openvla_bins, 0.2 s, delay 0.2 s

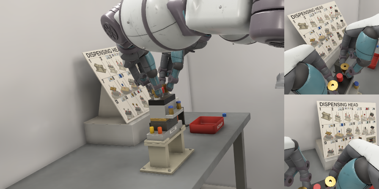R 73 -33 1064, -28 96 2, -38 -13 92, 12, tips 21 34 154, 23 79 155, 8 54 93. L 35 -15 1001, 47 83 32, 38 14 -92, 9, tips 22 -38 153, 23 -80 155, 9 -54 93. Camera 404, -11 -98 -18

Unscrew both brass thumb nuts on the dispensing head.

128 128 128 123 90 121 0 129 135 127 129 124 127 128 128 125 128 128 127 123 89 120 0 128 124 127 128 132 127 128 128 126
